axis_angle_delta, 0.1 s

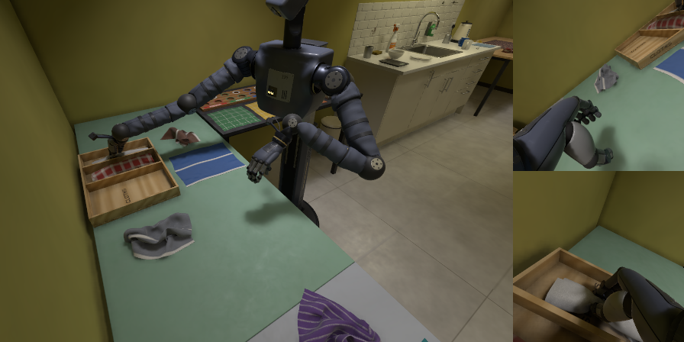R 634 -590 30, 22 -16 -96, -32 -94 9, 0, tips 15 39 125, 22 53 126, 4 50 126, -13 49 122, -28 90 109. L 403 122 142, 13 -4 -99, -96 25 -14, 60, tips 15 -9 124, 21 -84 125, 4 -84 125, -13 -85 122, -28 -87 109. Base. Camera 996 567 732, -63 -48 -61, -62 78 2

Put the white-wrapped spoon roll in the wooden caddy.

right position: 0.0 0.0 -0.1; rotation: 0.39 0.92 -0.09 0.1; thumb: 0.1 -0.3 -0.2; index: -0.2 0.7 0.0; middle: 0.0 1.2 -0.1; ring: -0.1 1.5 0.2; little: 0.1 -0.5 0.1
left position: 0.0 0.0 0.0; thumb: 0.0 0.0 0.0; index: 0.0 0.0 0.0; middle: 0.0 0.0 0.0; ring: 0.0 0.0 0.0; little: 0.0 0.1 0.0
base: 0.0 0.0 0.0
